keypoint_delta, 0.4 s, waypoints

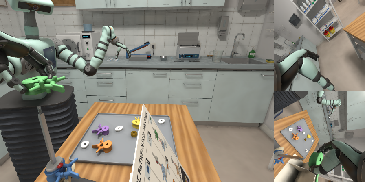R -204 99 296, 49 86 -15, 30 0 95, 43, tips 13 11 104, 18 66 105, 3 66 105. L -102 196 1156, 0 100 0, -98 0 -19, 81, tips 13 10 103, 18 -89 104, 3 -90 105. Base. Camera 1305, 0 37 93, 100 1 0

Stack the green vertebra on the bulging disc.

R497514496504501512495502484t501514498i499491499m500495499 L501500500 B500500500
